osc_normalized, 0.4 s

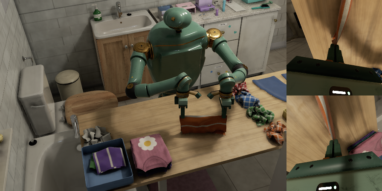R 538 -134 122, 22 -8 -97, 91 -33 24, 3. L 614 76 125, 16 -6 -99, -93 33 -17, 3. Base. Camera 1690 -587 1243, -77 16 -62, 26 96 -7

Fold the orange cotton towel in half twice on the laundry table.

[-0.086, 0.030, -0.058, -0.041, -0.102, -0.083, 0.91, -0.006, -0.003, -0.092, -0.025, -0.072, -0.083, 0.91, 0.000, 0.000, 0.000]
